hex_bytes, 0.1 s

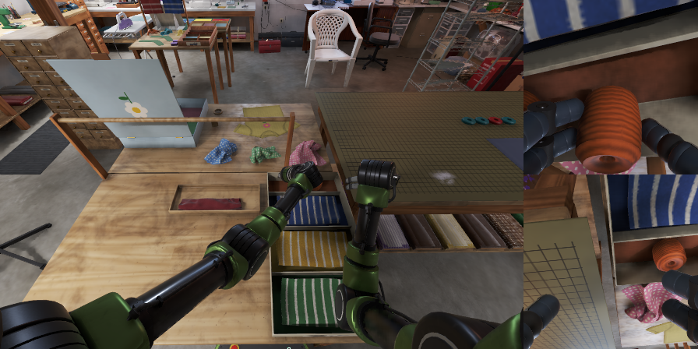R 364 586 475, -1 85 53, -100 0 -1, 75, tips 0 -47 145, 12 45 147, -12 45 146. L 140 721 608, 19 85 49, -93 0 37, 39, tips 0 28 145, 12 -27 146, -12 -29 146. Base. Head 0 48. Camera 781, 0 74 67, 100 0 0

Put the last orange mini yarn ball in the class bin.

80080080080080080066E8008008008008008008008008008227F9832800800800CF3800800800800800800800800800800800800800800
